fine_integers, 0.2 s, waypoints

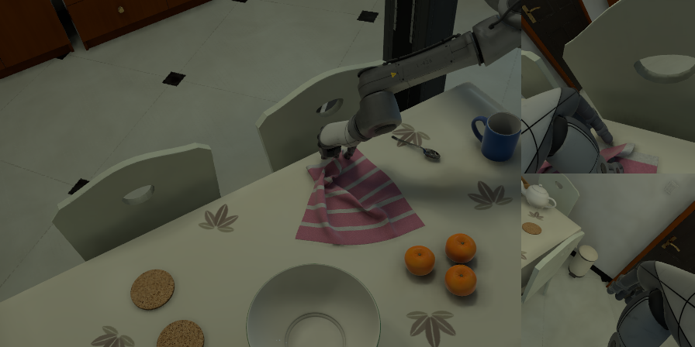R 553 104 401, 0 0 -100, 100 0 0, 104, tips 9 -10 133, 25 112 135, 7 113 135, -11 113 131. L 478 451 19, -12 -13 -99, -74 68 0, 15, tips 15 -28 134, 17 -73 136, 7 -47 80, -11 -43 71. Camera 956 1273 1057, -20 -63 -75, -89 45 -13
55255,10360,40083,-22199,-22210,39,10370,876,-995,13308,2491,11223,13492,654,11267,13535,-1140,11306,13135,47812,45146,1866,11982,-27299,1045,1537,1493,-2841,13405,1656,-7313,13563,674,-4684,7993,-1095,-4318,7101

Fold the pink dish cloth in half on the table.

55245,10366,40125,-22200,-22209,18,10370,877,-993,13309,2491,11221,13493,655,11266,13535,-1140,11305,13136,47979,45367,5901,11982,-27298,1045,1830,1493,-2641,13405,1656,-7513,13563,664,-4703,7998,-1095,-4339,7054
